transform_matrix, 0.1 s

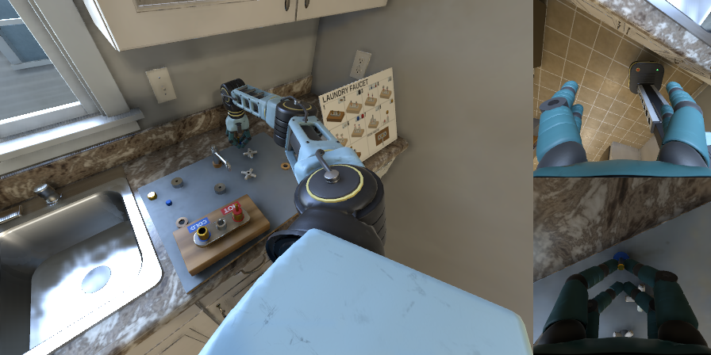R 496 -626 47, 6 -7 -100, -74 -67 0, 5, tips 18 -11 130, 19 9 131, -19 8 131, -19 -5 131. L 350 320 330, 0 0 -100, 0 -100 0, 112, tips 19 66 131, 19 -66 131, -19 -66 131, -19 66 131. Base. Head -63 47. Camera 89 -72 566, 31 -61 -73, -89 -45 0
right matrix: 0.665 -0.745 0.058 0.496 -0.741 -0.668 -0.069 -0.626 0.090 0.003 -0.996 0.047; gripper: 0.005; thumb: 0.018 -0.011 0.130; index: 0.019 0.009 0.131; middle: -0.019 0.008 0.131; ring: -0.019 -0.005 0.131
left matrix: 1.000 0.000 -0.002 0.350 0.000 -1.000 0.000 0.320 -0.002 0.000 -1.000 0.330; gripper: 0.112; thumb: 0.019 0.066 0.131; index: 0.019 -0.066 0.131; middle: -0.019 -0.066 0.131; ring: -0.019 0.066 0.131
base: 0.000 0.000 0.000
head: -1.099 0.821

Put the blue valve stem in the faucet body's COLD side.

right matrix: 0.665 -0.745 0.058 0.496 -0.741 -0.668 -0.069 -0.626 0.090 0.003 -0.996 0.049; gripper: 0.000; thumb: 0.018 -0.004 0.128; index: 0.019 -0.001 0.127; middle: -0.019 -0.001 0.127; ring: -0.019 0.005 0.126
left matrix: 1.000 0.000 -0.001 0.350 0.000 -1.000 0.000 0.320 -0.001 0.000 -1.000 0.330
